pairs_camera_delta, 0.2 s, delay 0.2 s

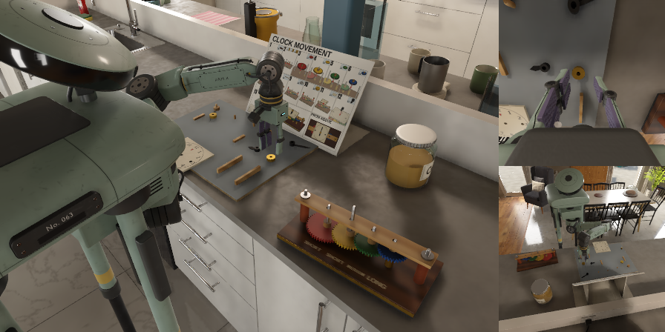R 69 -63 1157, 5 80 60, 71 39 -59, 42. Base. Camera 719, -5 -80 -60

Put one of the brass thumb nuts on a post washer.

position x=-3 y=+10 z=+16 rotation rx=+0.4 ry=+0.1 rz=+0.5 | base forward=+0 left=+0 turn_left=+0.0
